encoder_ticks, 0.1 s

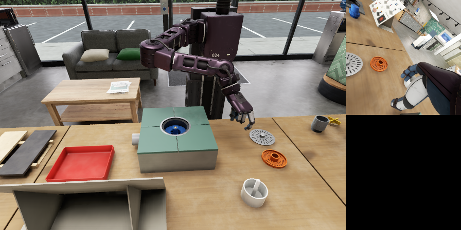R joints 86 39 -96 113 55 -56 51, 500 -27 150, 1 0 -100, 83 56 1, 52, tips 13 7 105, 20 72 105, 5 72 105, -9 34 55, -18 33 50. Torso joints 730. Base. Camera 1027 -313 567, -82 6 -57, 8 100 -1
3026,2488,952,3331,2673,1406,2628,52,13,7,105,20,72,105,5,72,105,-9,34,55,-18,33,50,730,0,0,2048

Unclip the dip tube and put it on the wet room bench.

3029,2592,956,3399,2684,1398,2620,53,13,7,105,20,72,105,5,72,105,-9,35,54,-18,33,50,730,0,0,2048
